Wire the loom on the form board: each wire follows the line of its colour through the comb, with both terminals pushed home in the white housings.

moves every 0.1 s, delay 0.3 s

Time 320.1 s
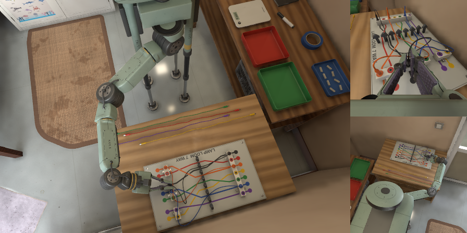C571 R490741255586550492491500400007e426719350

R501509500
R501511500
R501513500
R501513500
R501512500
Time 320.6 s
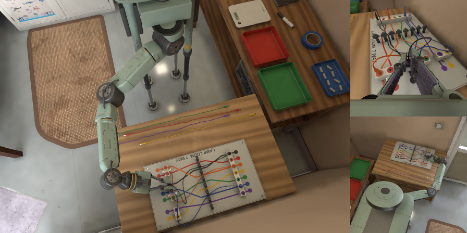C571 R490742255587549492491500400007e427720350

hold
hold
R501506500
R501501500
R500499500
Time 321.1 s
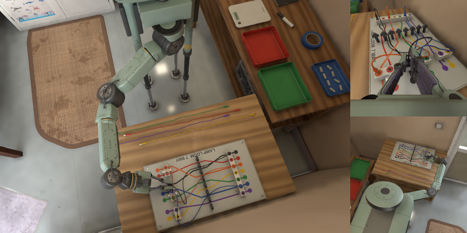C571 R490743255587548492491499400007e427720350

R500497501
hold
hold
R500500500
hold
